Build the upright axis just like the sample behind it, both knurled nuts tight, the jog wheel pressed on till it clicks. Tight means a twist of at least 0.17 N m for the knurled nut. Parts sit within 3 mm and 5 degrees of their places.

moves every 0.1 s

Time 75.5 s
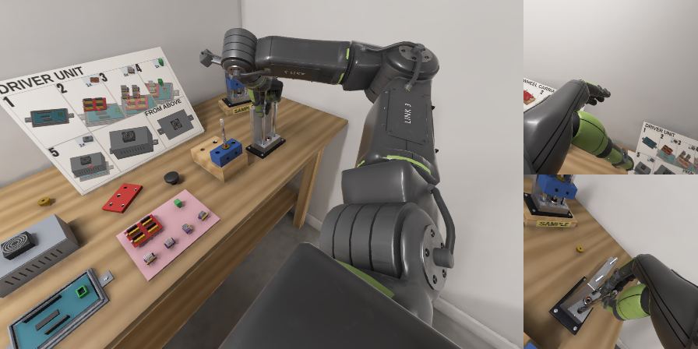C545 R502574387505599510545488589001t515539624i523554625m506557625r490543556l478542550e563535344 L397494254492541591592538491096t515512623i521394624m504394625r487393622l472396602e385539171 E450545

R501501499t502512496i499494498m500492497
Rt500504499i500498499m500497499
R500498499t500499500i500501500m500501500
Rt500497500i500503500m500503500
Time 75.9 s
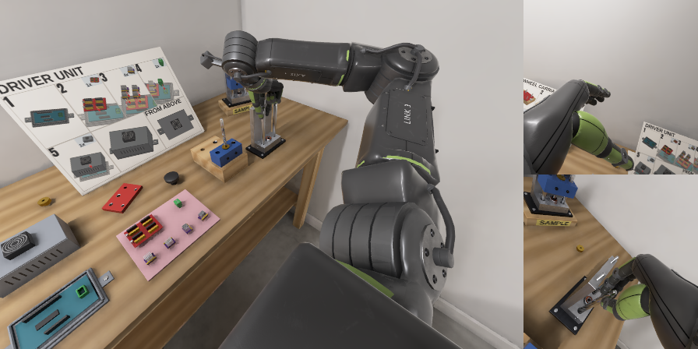C545 R503575387505599510545488589003t515538625i524555625m506557626r490543556l478542550e563535344 L397494254492541591592538491096t515512623i521394624m504394625r487393622l472396602e385539171 E450545

R500497499t500495500i500505500m500505500
R500494499t500490499i500510499m500509499r500498503l500498504
R500490499t500492500i499509500m500507499r500499503l500499503
R500484499t500495500i499505501m500503500r500498507l501498505
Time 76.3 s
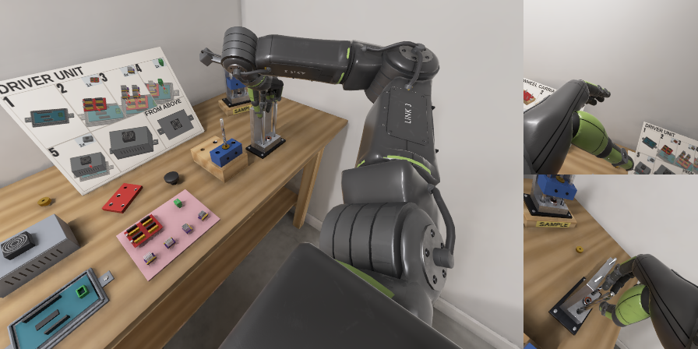C545 R502573387505599510545488589021t515529624i524564625m506566625r490542558l478540553e563534344 L397494254492541591592538491096t515512623i521394624m504394625r487393622l472396602e385539171 E450545

R500479499t500499500r500500504
R500476499r500500504l500500502e498489498
R500478499r500500502l500500502e499488497
R500487498r500500502e499493498
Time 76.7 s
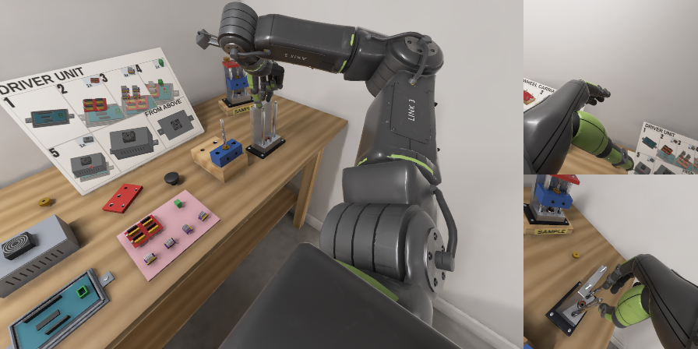C545 R502564387505599510545488589022t515528624i523565626m506566625r490541564l478540557e562531343 L397494254492541591592538491096t515512623i521394624m504394625r487393622l472396602e385539170 E450545

R501495499r500500502e499499500
Rl501500502
Rr500499501
R500499499
